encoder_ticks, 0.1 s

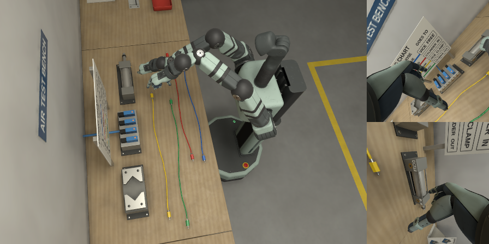R joints 144 -7 5 93 28 -17 -26, 589 -263 157, -9 -57 -82, 98 7 -16, 61, tips 13 -11 103, 13 89 104, 5 37 63, -9 34 55. L joints 153 -16 41 50 58 -54 -20, 550 -19 391, 0 0 -100, -100 0 0, 61, tips 13 11 103, 13 -89 104, 5 -37 63, -8 -34 55. Torso joints 695. Base. Camera 620 645 1522, -12 -38 -92, -98 17 6
3682,1965,2106,3107,2366,1854,1757,61,13,-11,103,13,89,104,5,37,63,-9,34,55,3785,1868,2513,2614,2712,1435,1821,61,13,11,103,13,-89,104,5,-37,63,-8,-34,55,695,0,0,2048

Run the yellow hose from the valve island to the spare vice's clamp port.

3639,1961,2212,3086,2512,1875,1747,61,13,-10,103,14,89,104,5,37,63,-9,34,55,3785,1869,2514,2615,2712,1436,1822,61,13,10,103,14,-89,104,5,-37,63,-8,-34,55,695,0,0,2048
